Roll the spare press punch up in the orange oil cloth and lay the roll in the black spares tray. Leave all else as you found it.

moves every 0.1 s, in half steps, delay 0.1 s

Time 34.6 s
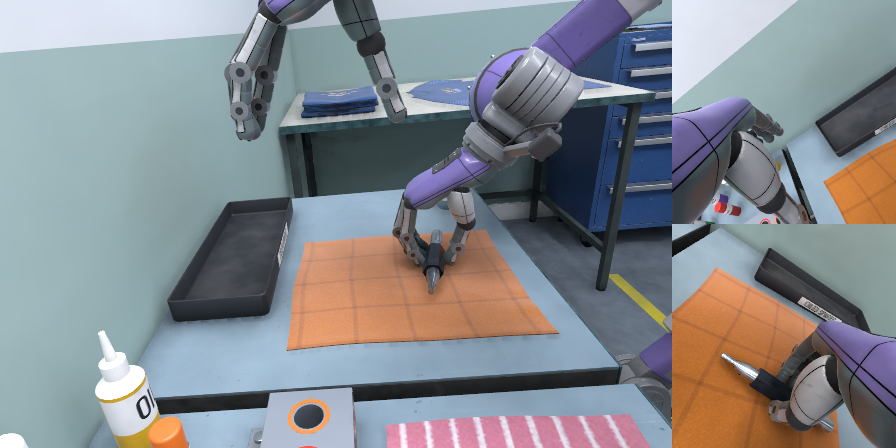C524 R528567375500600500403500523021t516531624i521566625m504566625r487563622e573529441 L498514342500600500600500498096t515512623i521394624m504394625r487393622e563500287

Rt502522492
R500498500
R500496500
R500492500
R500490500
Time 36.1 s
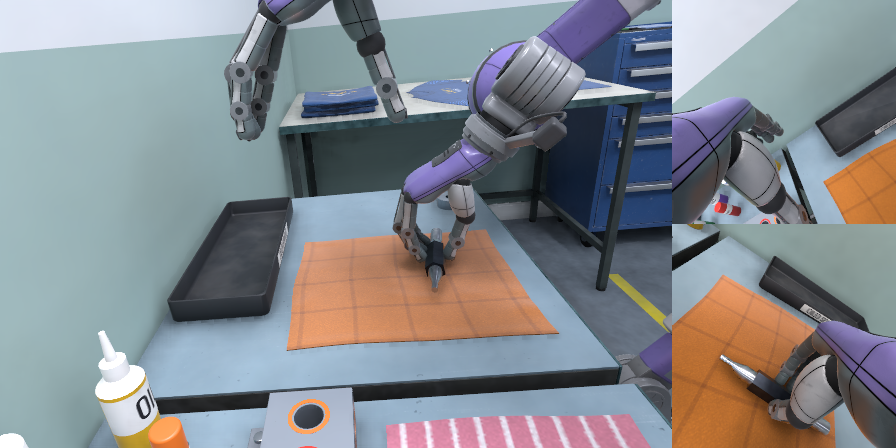C524 R528564373500600500401500517018t516531624i521564625m504564625r488559621e572528441 L498514342500600500600500498096t515512623i521394624m504394625r487393622e563500287

R497500484498482500500t501518494i500488496m501495498
R497502486500484500500t501519493i499487496e493492504
R497504488500488500500t501520493m500494498r500497499e492492502
R499510494500492500500t501509497i500493498m500496499
R501516496t501502500i500496499m500497500r500499500
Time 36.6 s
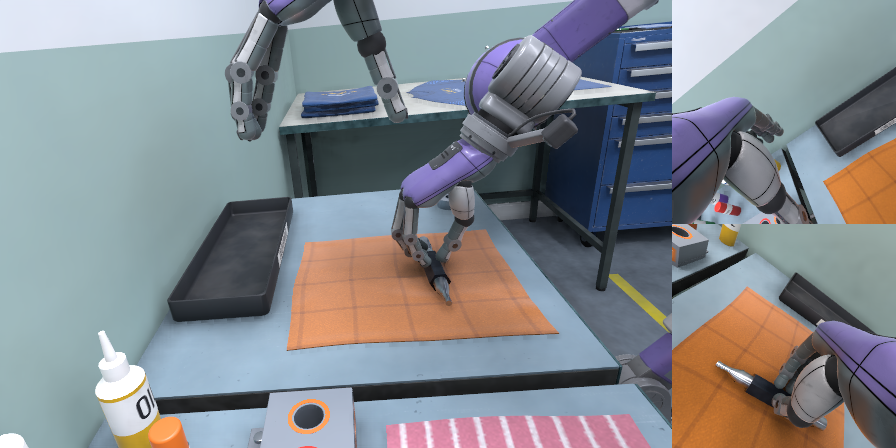C524 R527564369499600500400499502007t515538622i521559624m504561624r488557621e571526442 L499514342500600500600500498096t515512623i521394624m504394625r487393622e562500287

R502520498t501497501i500499500m500499500r500501500
R502522500
Rt501500500i501500500
Rt501504500m500499500r500502501
Ri500499500m500499500
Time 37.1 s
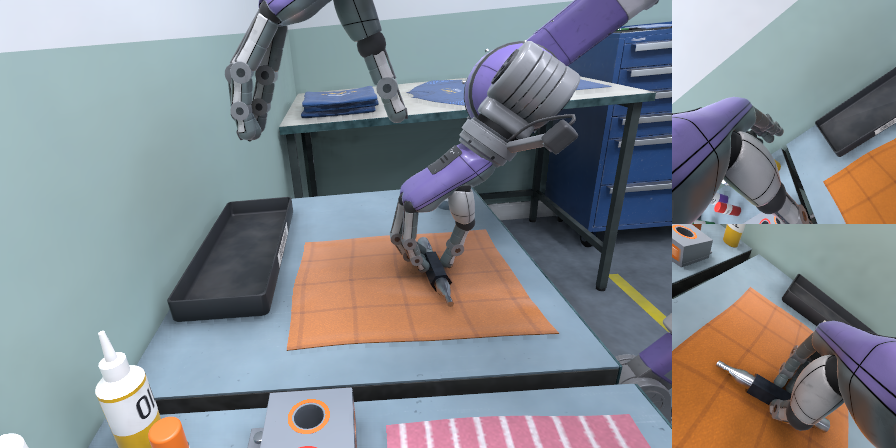C524 R526565369499600500400499501015t515532623i521561625m504562624r488558621e571527442 L498514342500600500600500498096t515512623i521394624m504394625r487393622e562500287

hold
hold
R502506502t501503499
R502502502t500501500i500499500m500499500
R502500502t500499500i500501500m500501500
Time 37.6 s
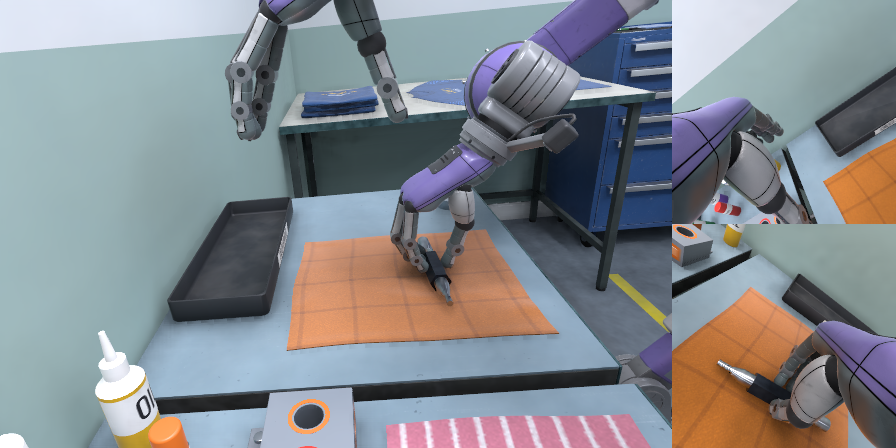C524 R527565369499600500400499501016t515532624i521562625m504563625r488560622e571527442 L498514342500600500600500498096t515512623i521394624m504394625r487393622e562500287

R502496500t500498500r500501500
R500492500t500498500i500502500m500502500r500503500
R500486500t500497500i500503500m500503500r500503500
R501478504500498500500t500492500i500507500m500507500r500511500
R503472505t500492500i500507500m500507500r500511500
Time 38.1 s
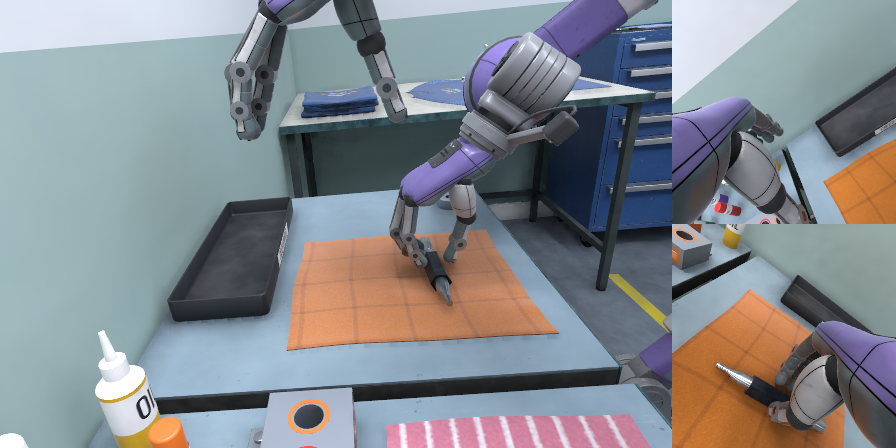C524 R527562369500600500400500501025t515528624i521567625m504567625r488565622e570526442 L498514342500600500600500498096t515512623i521394624m504394625r487393622e562500287

hold
R500492502t500497500i500503500
R500500500
hold
hold
hold
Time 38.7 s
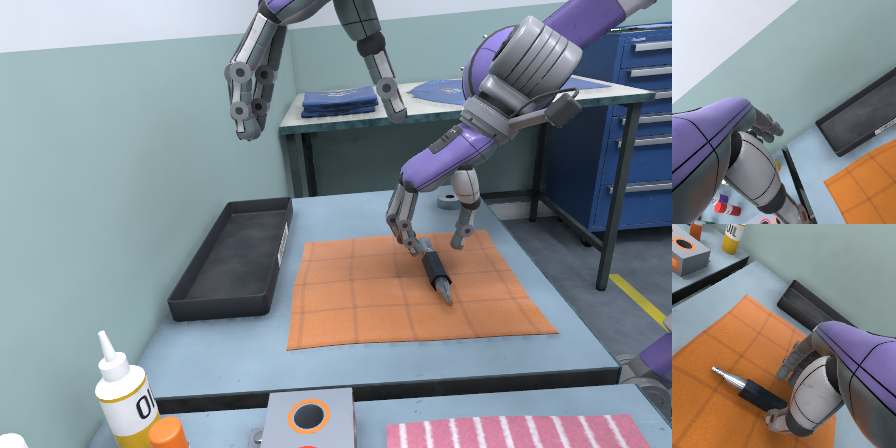C524 R527560370500600500400500500036t515522624i521573625m504572625r488573622e570525442 L498514342500600500600500498096t515512623i521394624m504394625r487393622e562500287

R506500507500498500500 L512512499t500495501i500505501m500506500r500506500
R509498514 L525524501500502500500t500489501i500511501m500511500r500511500
R513498520498496500500 L533530501502504500500t500489501i500512501m500512500r500512500
R515500521 L535532501t500487500i500512500m500512500r500512500
R517502523498496498500 L539536500502502500500t500488500i500511500m500512500r500512500
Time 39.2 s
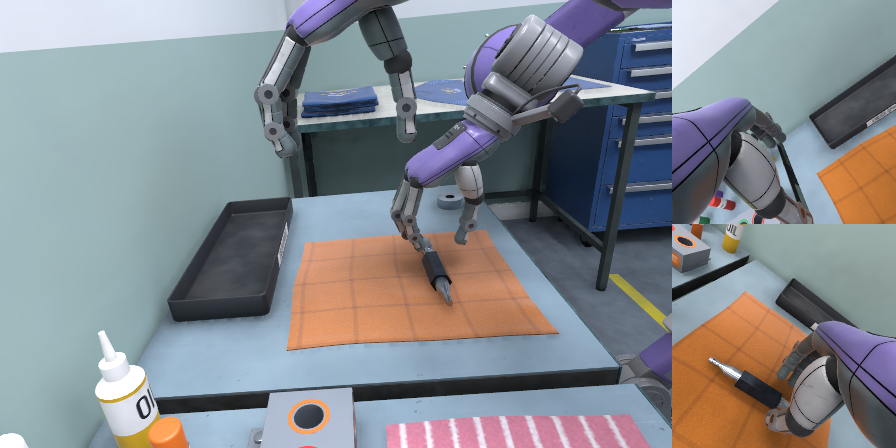C524 R530559373500600499400500498036t515521624i521573625m504572625r488573622e572525447 L505520343500600501600500496076t515499624i521408626m504407625r488407622e566504284

R515500523498496498500e509494533 L543540499502504500500t500488500i500511500m500512500r500512500
R518498525498494500500 L545544500t500488500i500511500m500512500r500512500
R518498527500494500500 L547546498502504498500t500489500i500511500m500512500r500512500
R521500528500494498500 L547546500t500498500i500502500m500501500r500505500
R521500528498496498500 L551550499502504500500t501484497i500509498m500505499r500504500
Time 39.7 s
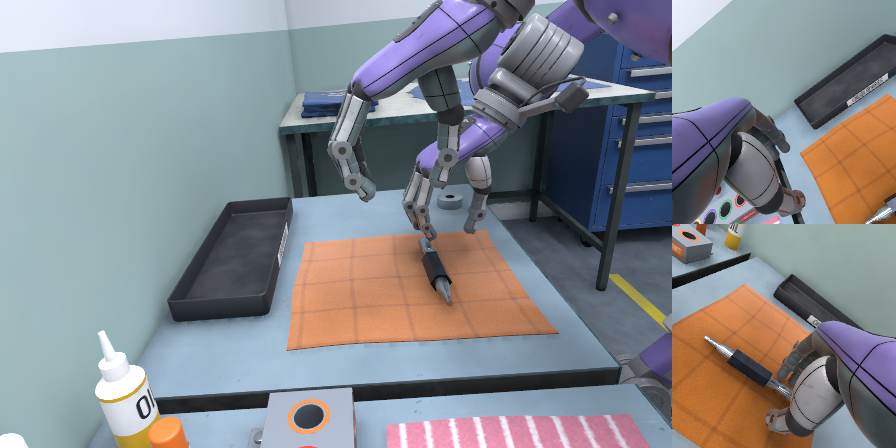C524 R534559379500600498400500494036t515521624i521573625m504572625r488573622e575524454 L515530342500600502600500493043t515483624i521424626m504424625r488424622e573510279

R521504528498496500500 L553550501502504500500t500499500i500503500m500503500r500502500e541516473
R522506524498496500500 L551550501502504500500i500501500m500501500
R523508520498496498500 L550550503502506500500t501488498i500508499m500505499
R523510520498496498500 L546550506t500500501i500501500m500501500
R520510518 L543550511502504498500t500492498i500505499m500504499
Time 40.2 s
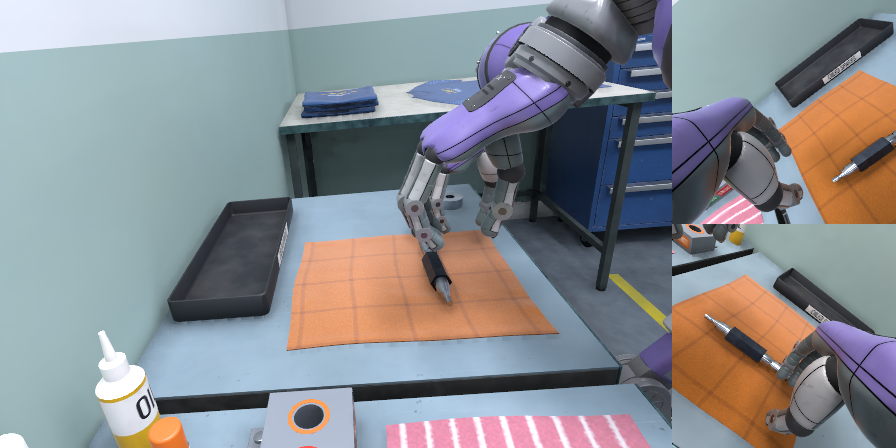C524 R540560385500600496401500490036t515521624i521573625m504572625r488573622e580524463 L529543343500600504599500489028t516473623i521431625m504428625r488427622e583515272

R518512517500496500500 L540550516502504500500t499507501i500495501m500499501
R510514510 L538550516502506500500
R505518503 L536548515
R502512500 L534544513500504500500i500499500
L529542512500504500500
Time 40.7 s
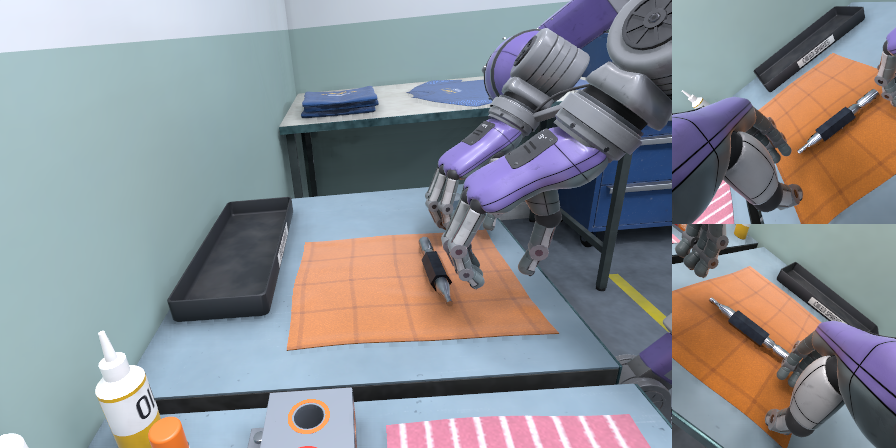C524 R543564388501600495401500488036t515521624i521573625m504572625r488573622e585524467 L539556346501600505599500486035t515478624i521427625m504428625r488427622e591520271

L518540508
L510538506e510508500
L503522503e502502500
hold
hold
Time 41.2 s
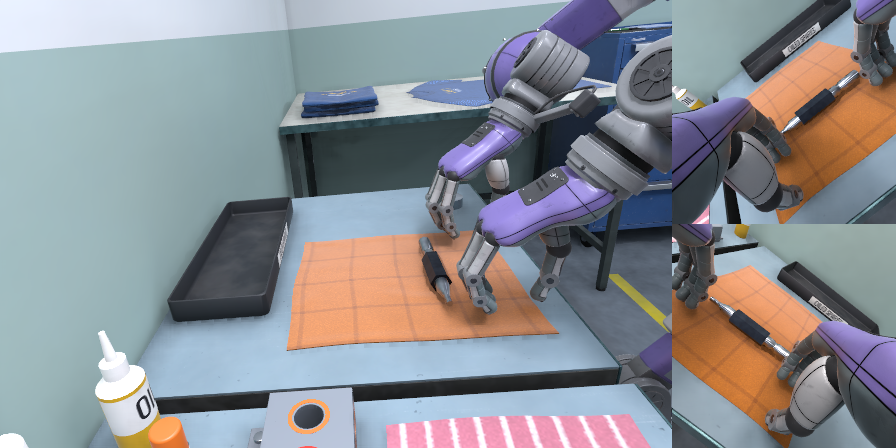C524 R543564388501600495401500488036t515521624i521573625m504572625r488573622e585524467 L542564348501600505599500484036t515478624i521428625m504428625r488427622e594524271

L500500500
R500502500
R500506500 L500506500
R500510500 L498510500
R500512498 L498514500
R500514498 L498514500
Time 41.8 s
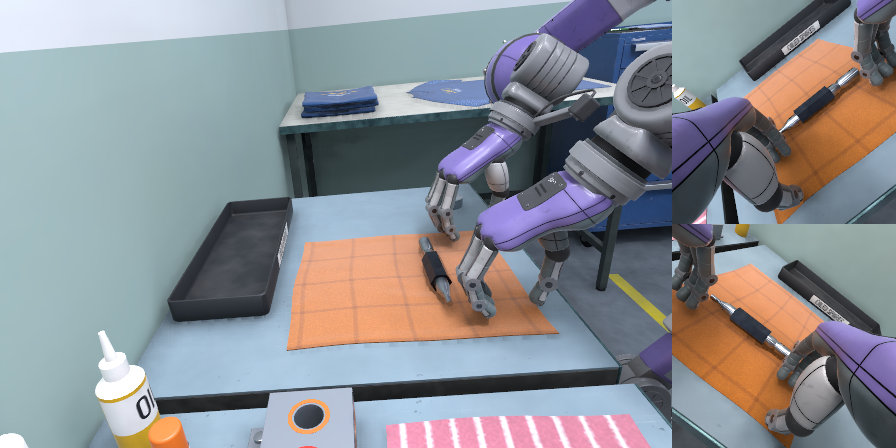C524 R543565388501600495401500488036t515521624i521573625m504572625r488573622e585525467 L542565348501600505599500484036t515478624i521428625m504428625r488427622e595524271

R500514500 L500514500
R502512500 L500512500
hold
L500504500
R500502500 Lm500499500
hold
Rt501502500i500498500m500498500r500497500 Lt500497500i500503500m500502500r500503500
R498504500t501505500i500496500m500496500r500494500 L498504500t500495500i500505500m500504500r500505500
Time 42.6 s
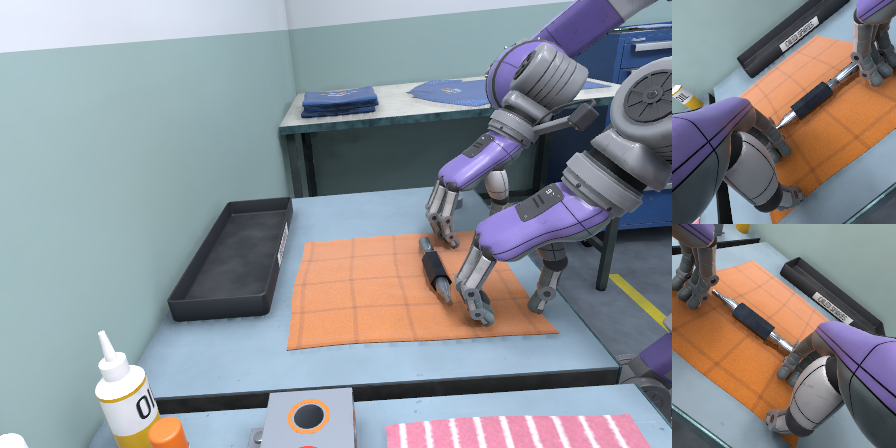C524 R543568388500600495401500488036t514522624i521573625m504573625r488573622e586526467 L542568348501600505599500484036t515479624i521428625m504428625r488427622e595525272

R496504499i500496500 L496506501r500505500
R496504499i500496500m500496500r500494500 L496506501t500494500i500505500m500505500r500505500
R494504501t500505500i500496500m500496500r500494500 L494506499t501498500i500505500m500505500r500505500
R494504501t501500500i500496500m500496500r500494500 L494506499i500505500m500505500r500505500
R494504501i500496500m500496500r500494500 L494508499i500505500m500505500r500505500
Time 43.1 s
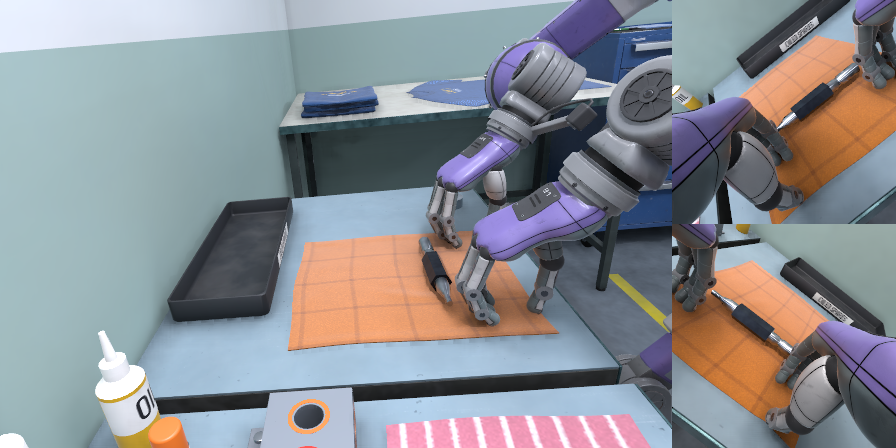C524 R542568388501600495401500487030t515522625i521566625m504568625r488564622e586526467 L541568348501600505599500484031t514481625i521436625m504433625r488435622e595525272

R494504499i500496500m500495500r500494500 L494508499i500505500m500505500r500505500
R494504499i500496500r500494500e496494501 L494506499i500505500m500505500r500505500
R494504501i500495500m500495500r500494500e497494503 Li500505500m500505500r500505500
R494504501i500495500m500495500r500494500 L496508499i500505500m500505500r500505500
R494504501i500495500m500495500r500494499 L496506499i500506500m500505500r500505500
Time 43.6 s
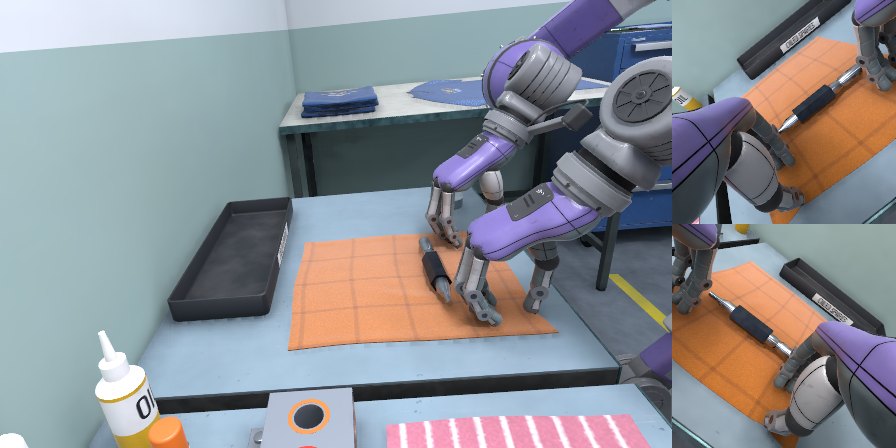C524 R541568388501600495401500487027t515519625i521560625m504563625r488554622e585525467 L540568348501600505599500484026t515482625i521443626m504438626r488443622e594525272

Ri500495500m500495500r500494499 L495508497i500506500m500501500r500505500
R497504503i500495500m500495500r500495500 L495508497i500506499r500505500
R497504503i500495500m500495500 Lt500493499i500505499m500501500r500504500
Ri500495500m500494500 Lt500485497i500504498m500503499
Ri500494499m500494500 L498506498t501478495i499507497m500505498
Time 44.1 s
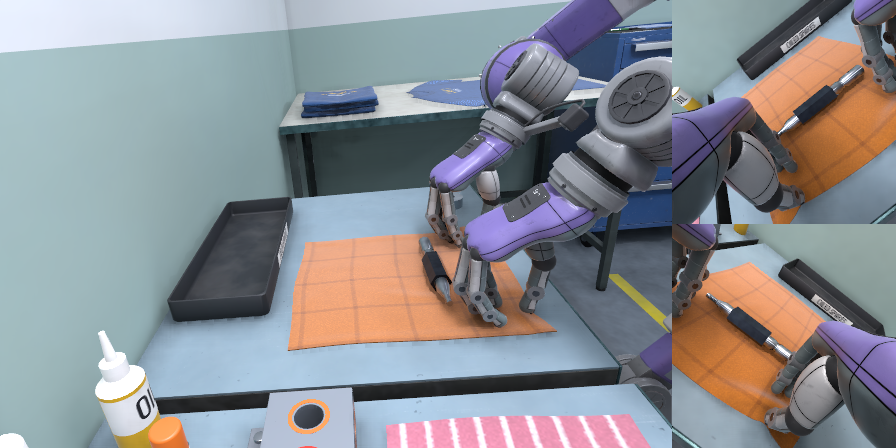C524 R540568388500600495401499487018t515522625i521552626m504557626r487547622e585525467 L539568348501600505599500484020t515481625i521451625m504441625r488450622e594525273

Rt500507499i500497499m500498499r500501500 L498506498t502474494i499509496m500507498r500501500
Rt500516498i499494498m501496498r500500499 Lr500501500
Rt501522495i499491496m501493497 Lt501489497i499507497m500505499r500502500
Rt502521494i499491496m501492497 Lt501490496i499509496m500505499
Rt502518494i499490495m500493498 Lt502489496
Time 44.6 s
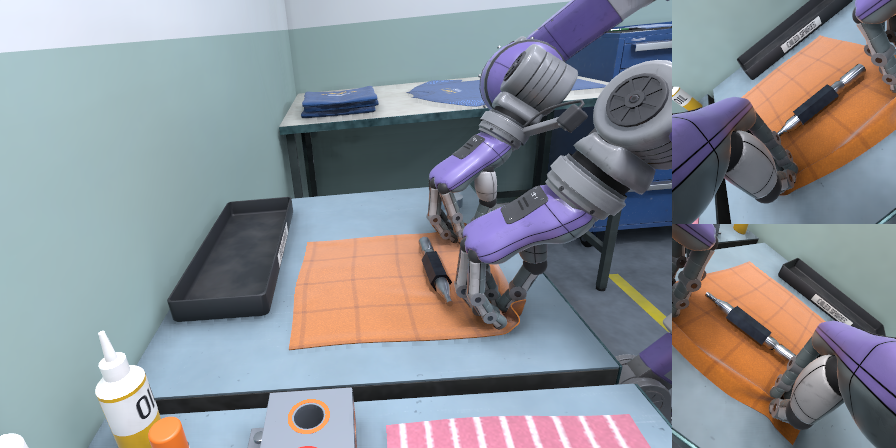C524 R540568388500600495401500488000t515533623i521546624m505551624r488547621e585525467 L539568348501600505599500484000t515461622i521455624m504448623r488452622e594525273

Ri498489495m500496499r500500501 Li498509496m500504500
Rt502516494 Lt502490497i496506497m500503500
Rt502516495i495491496m500497499 Li496507497m500503500
Ri497489495 Lt503490497m501503499
Rm500496499 Lt504489497m501504499
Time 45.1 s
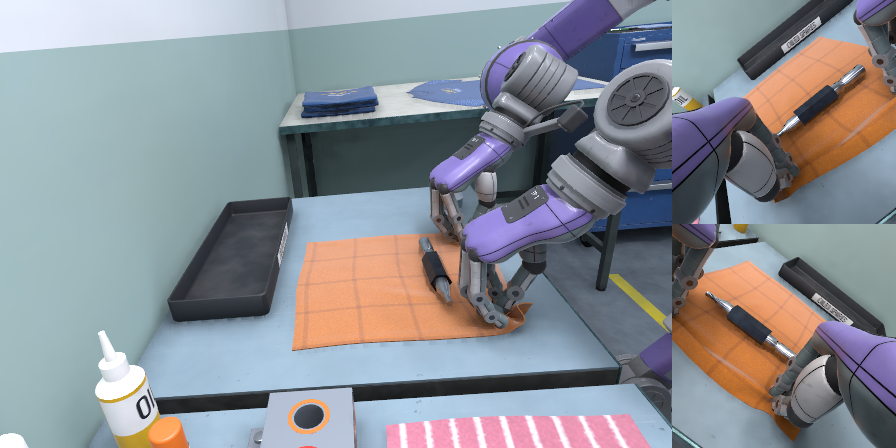C524 R540568388501600495401500488000t513537623i519548625m504548624r487547622e585525467 L539568348501600505599500484000t513458621i521456623m504450624r488453622e594525273

Li498508496
hold
Rt505517494 Lt504489496m500505498
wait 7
R500498500 L500502500
R498494500 L500498500
R496490499 L498492500
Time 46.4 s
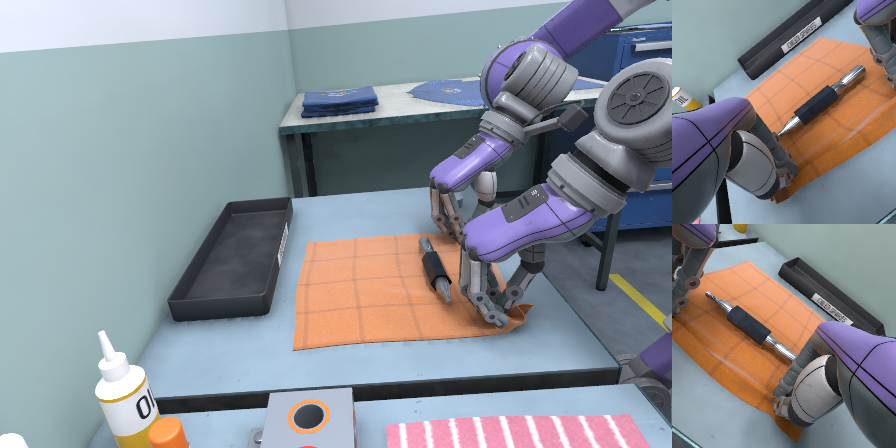C524 R540568388501600495401500488000t512536623i517548624m504547624r487547622e585525467 L539568348501600505599500484000t513458622i521455624m504451624r488453622e594525273

R494486499 L496488499
R494484499 L494484499
R494484499 L492482500
R492484500 L492484500
R492484500 L492486500
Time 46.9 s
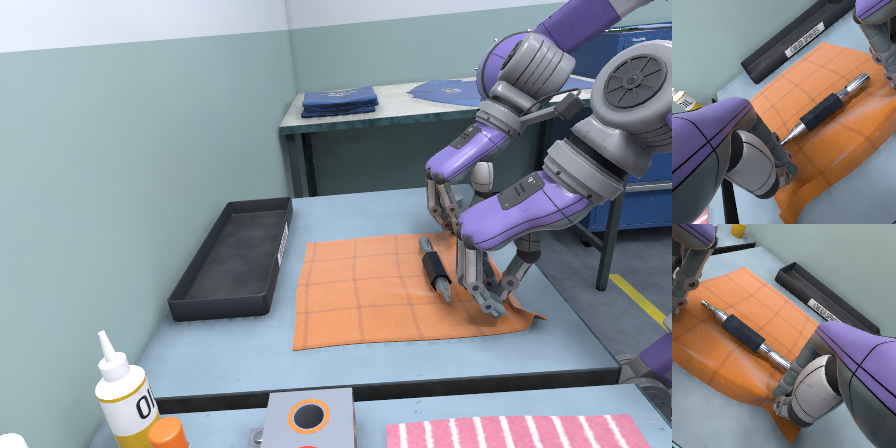C524 R539564388501600495401500488000t512536623i517548624m504547624r487547622e583523466 L537564348501600505599500484000t512457621i521455624m504453624r488453622e593524273

L494492501i499506497r500496500
R498498500
L500500500r500497500
hold
hold
hold
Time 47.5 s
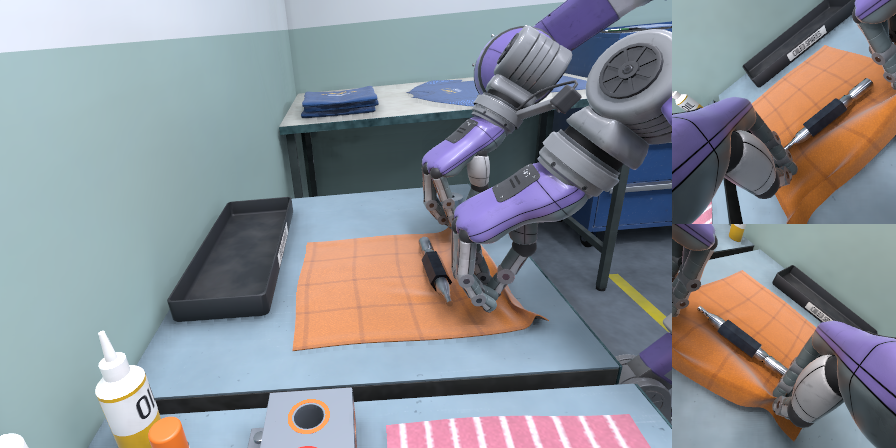C524 R538562388501600495401500488000t512536623i517547624m504547624r487547622e583523466 L537563348501600505599500484000t512456621i520454624m504453624r488449622e592524273

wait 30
L504500501m500502499
L508502500t504497499i500500499m500496501r500495500
L513504501500498502500t503511502i501486502m500486502r500488500
L513504501501496504500t503522503i501478501m500477502r500484500
L513506501499494506500t502523503i501480501m500482500r500483500
L513510501498494509500i500485500m500487500r500489500
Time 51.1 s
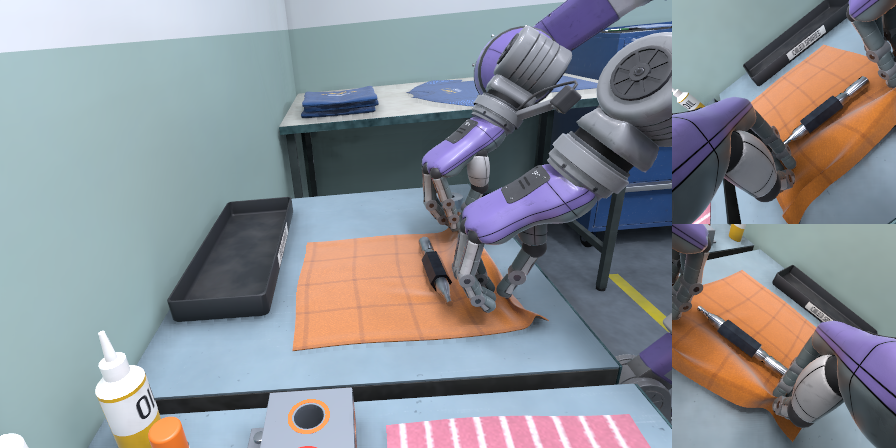C524 R538562388501600495401500488000t512536623i517547624m504547624r487547622e583523466 L539563349499600505599501485010t515466623i521442625m504440625r488438622e593524273

L509512502r500493500
L505514503
L502514502
L502516502
L500514500
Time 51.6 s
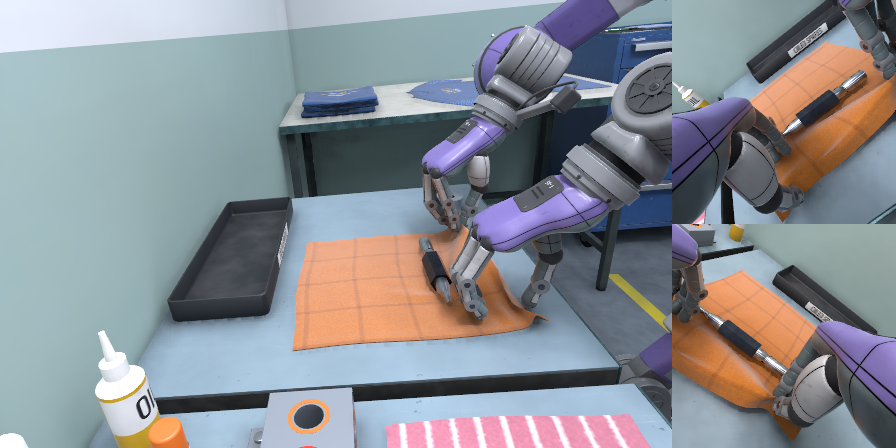C524 R538562388501600495401500488000t512536623i517547624m504547624r488547622e583523466 L540566349495600504599505488038t515480624i521427625m504427625r487426622e595527273

L500510500
L500508498
hold
hold
L498508498t500494500i500506500m500506500r500506500
L496508499t500489500i500511500m500511500r500512500
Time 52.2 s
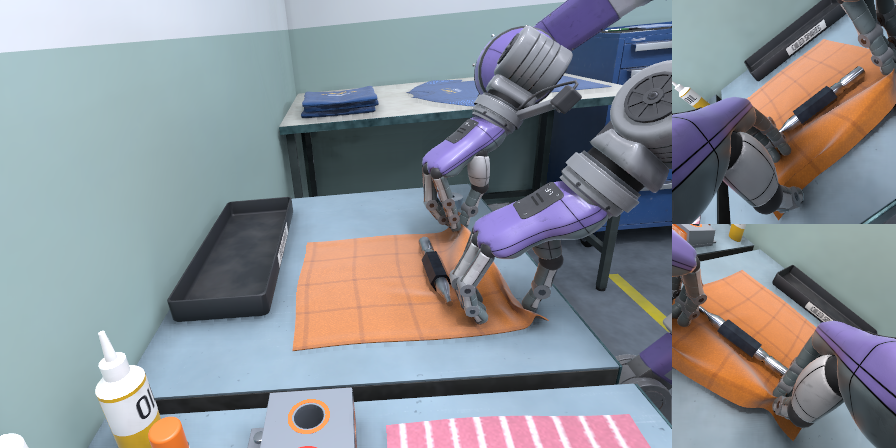C524 R538562388500600495401500488000t512536623i517547624m504547624r487547622e583523466 L541568349496600504599505488038t515480624i521427625m504427625r487426622e596527273

Lt500488500i500510500m500507500
L494510499m500505500
Lt501491498i500503499m500502499r500506500
L491512498t502482496i500507498m500505499r500506500
L491510498t502474493i499511497m500507498
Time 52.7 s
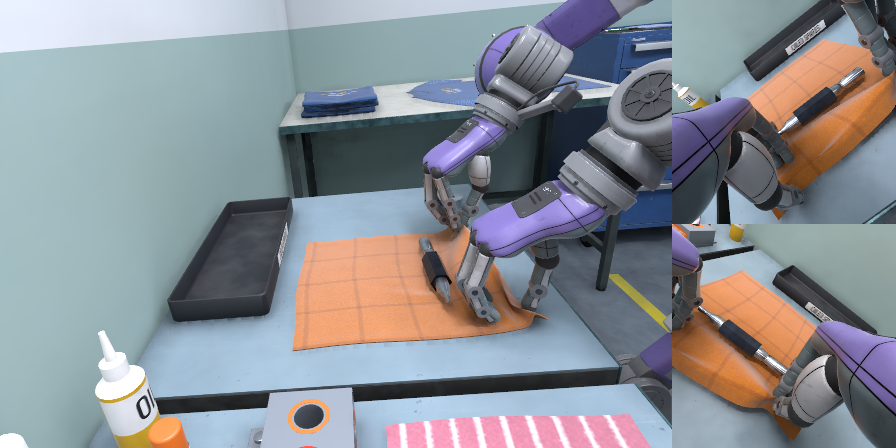C524 R538562388500600495401500488000t512536623i517547624m504547624r487547622e583523466 L540568349497600504599504488026t514480625i521440625m504438625r487441622e595527274

L491510498t502473493i499509497
L492508500t502482495i500506498m500504499r500502500
Lt501492498i500504499m500502500r500502500
L498502500t501494498r500502500
Lt500497500i500503500m500501501r500503500
